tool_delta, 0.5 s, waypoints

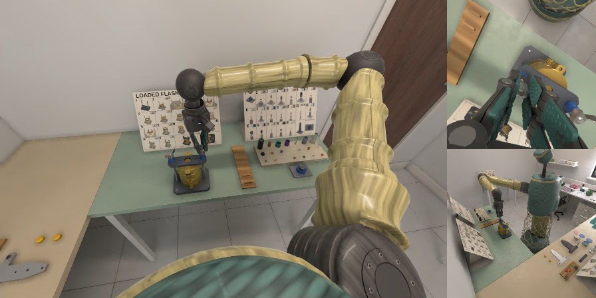R -86 448 485, 2 100 1, -92 2 -40, 15. Base. Head -33 44. Camera 1449, 0 70 72, 100 0 0

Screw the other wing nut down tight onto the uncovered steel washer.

R500499497500501531486 B500500500 E501500
